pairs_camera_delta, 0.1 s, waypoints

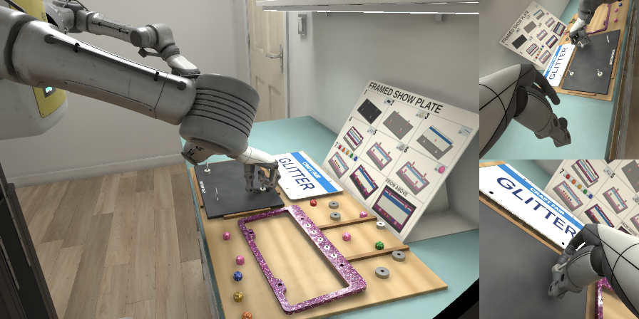R 61 86 1005, 7 92 39, 97 -15 17, 3, tips 18 39 122, 18 67 124, 7 49 68, -11 46 60. L -176 -204 1254, 7 92 39, -84 -16 52, 14, tips 16 -29 122, 18 -72 123, 7 -47 80, -11 -43 72. Base. Camera 500, -7 -92 -39

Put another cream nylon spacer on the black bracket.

R: position x=+1 y=+1 z=+0 grip=+2 thumb thumb_x=+0 thumb_y=-1 thumb_z=+0 index index_x=+0 index_y=+1 index_z=+0 middle middle_x=+0 middle_y=+0 middle_z=+0 ring ring_x=+0 ring_y=-1 ring_z=+1 | L: position x=+1 y=+0 z=+0 rotation rx=+0.1 ry=-0.4 rz=-0.5 grip=+1 thumb thumb_x=+0 thumb_y=+0 thumb_z=+0 index index_x=+0 index_y=+0 index_z=+0 middle middle_x=+0 middle_y=+0 middle_z=+1 ring ring_x=+0 ring_y=-1 ring_z=+0 | base forward=+0 left=+0 turn_left=+0.0
